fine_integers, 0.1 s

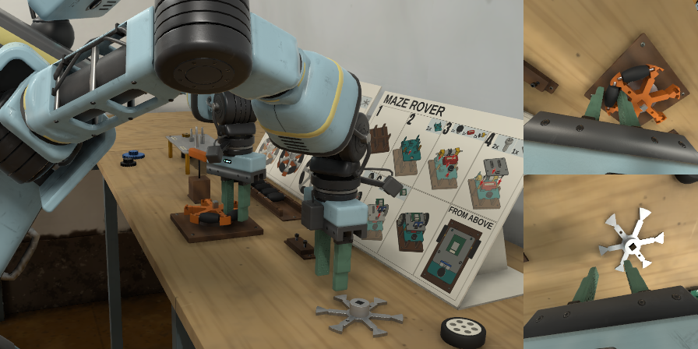R 487 -355 50, 0 0 -100, 0 -100 0, 46. L 456 -14 41, 0 0 -100, -51 86 0, 26. Base. Camera 75 -1125 430, 35 90 -26, 93 -36 2
48683,-35518,5018,31400,25,-30,4643,45570,-1376,4098,8236,-30294,53,2635,0,0,0

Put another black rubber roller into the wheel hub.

48679,-35519,5019,31414,20,-9,4643,45569,-1368,4149,8235,-30290,49,3452,-19,15,3
